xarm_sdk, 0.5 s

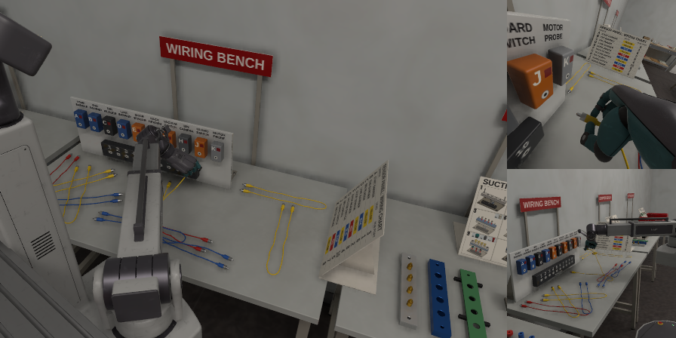R 598 377 147, 36 13 -93, 31 -95 -1, 0, tips 18 36 104, 19 59 104, 7 32 71, -8 29 65, -17 31 57. Base. Camera -271 -493 1047, 68 45 -58, 59 -81 6
arm.set_servo_cartesian([598.4, 377.4, 147.1, -179.5, -22.3, 18.1])
arm.set_gripper_position(0)
arm.move_thumb(18.3, 35.5, 103.9)
arm.move_index(19.4, 58.9, 104.0)
arm.move_middle(6.7, 32.5, 70.6)
arm.move_ring(-8.0, 28.7, 64.6)
arm.move_little(-17.1, 31.2, 57.2)
base.move(0.0, 0.0, 0.0)

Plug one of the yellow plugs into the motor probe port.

arm.set_servo_cartesian([631.1, 314.7, 166.9, -180.1, -21.1, 17.2])
arm.move_thumb(18.2, 40.1, 100.9)
arm.move_index(20.2, 51.9, 100.7)
arm.move_middle(6.6, 32.5, 69.8)
arm.move_ring(-7.9, 28.7, 62.6)
arm.move_little(-16.1, 31.2, 57.5)
base.move(0.0, -0.1, 0.0)
